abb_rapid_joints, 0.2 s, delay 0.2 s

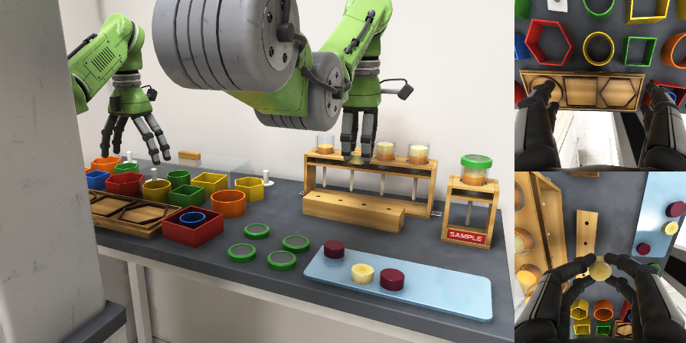R joints 3 -13 67 61 115 153 -72, 493 -218 162, 0 0 -100, -100 -8 0, 10, tips 18 -13 146, 18 13 146, -18 14 145, -18 -15 146. L joints 12 -35 68 82 115 154 -167, 394 263 137, 0 0 -100, 0 -100 0, 126, tips 18 74 147, 18 -74 147, -18 -74 147, -18 74 147. Torso joints 816. Base. Camera -295 -391 387, 85 43 -31, 44 -90 -2
T_ROB_R: MoveAbsJ [2.9,-12.8,66.9,60.6,115.3,153.3,-72.0], vmax, fine, tool0;
T_ROB_R: g_MoveTo 10.2;
T_ROB_R: Set_thumb [18.4,-12.7,145.7];
T_ROB_R: Set_index [18.4,13.5,145.9];
T_ROB_R: Set_middle [-18.4,13.6,145.1];
T_ROB_R: Set_ring [-18.4,-15.1,146.0];
T_ROB_L: MoveAbsJ [11.7,-34.6,67.9,81.5,115.1,153.5,-166.6], vmax, fine, tool0;
T_ROB_L: g_MoveTo 126.1;
T_ROB_L: Set_thumb [18.4,74.0,146.6];
T_ROB_L: Set_index [18.4,-74.1,146.5];
T_ROB_L: Set_middle [-18.4,-74.1,146.5];
T_ROB_L: Set_ring [-18.4,74.1,146.5];
Set_torso [816.4];
Set_base [0.0,0.0,0.0];

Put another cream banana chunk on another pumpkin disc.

T_ROB_R: MoveAbsJ [-0.5,10.2,57.0,47.9,115.3,153.3,-64.3], vmax, fine, tool0;
T_ROB_R: g_MoveTo 0.0;
T_ROB_R: Set_thumb [18.3,-11.2,145.1];
T_ROB_R: Set_index [18.4,8.7,144.2];
T_ROB_R: Set_middle [-18.4,12.6,145.1];
T_ROB_R: Set_ring [-18.4,-9.9,144.4];
T_ROB_L: MoveAbsJ [11.8,-34.7,68.1,81.4,115.1,153.6,-166.7], vmax, fine, tool0;
Set_base [0.1,0.0,0.0];
